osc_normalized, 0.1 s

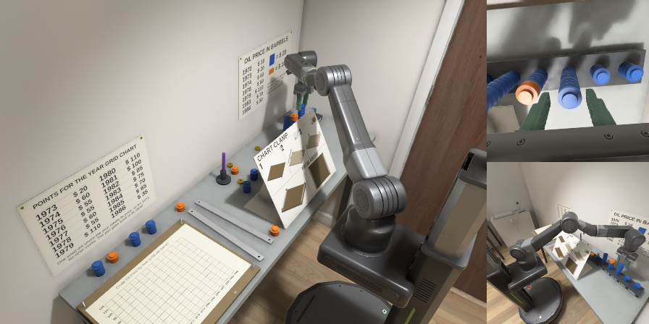R 601 -507 145, 0 0 -100, 1 -100 0, 50. Base. Camera -81 882 1011, 46 -63 -62, -80 -60 1

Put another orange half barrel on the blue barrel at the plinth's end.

[0.013, 0.079, 0.059, 0.002, -0.022, 0.025, 0.10, 0.000, 0.000, 0.000]
